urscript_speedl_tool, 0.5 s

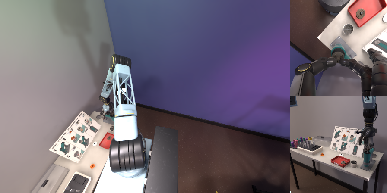R -387 1036 707, 0 100 0, -90 0 -44, 6, tips 0 -18 159, 30 95 176, 0 11 161, -30 95 176. Camera 1235, 0 73 68, 100 0 0

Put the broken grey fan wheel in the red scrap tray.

speedl(in_tool([0.093, 0.052, -0.022, 0.00, -0.01, -0.19]), a=5)
rq_move(255)
set_thumb([0.000, 0.000, 0.000])
set_index([0.000, 0.000, 0.000])
set_middle([0.000, 0.000, 0.000])
set_ring([0.000, 0.000, 0.000])
